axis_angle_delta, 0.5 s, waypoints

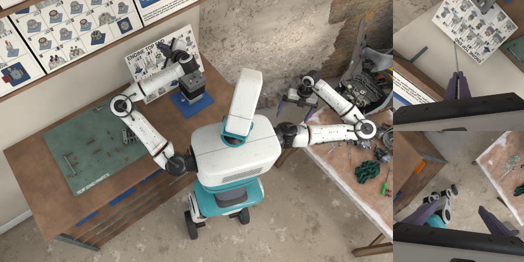R 196 -388 179, -18 10 -98, -50 -87 0, 128. L 569 177 453, 86 27 -44, -52 50 -70, 6. Base. Camera -367 295 1465, 43 -14 -89, -27 -96 2

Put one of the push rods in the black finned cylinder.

right position: 0.0 0.0 0.0; rotation: 0.85 -0.48 -0.21 0.1
left position: 0.0 -8.5 -4.0; rotation: 0.83 0.35 -0.44 33.8; gripper: 0.0
base: 0.0 0.0 0.0
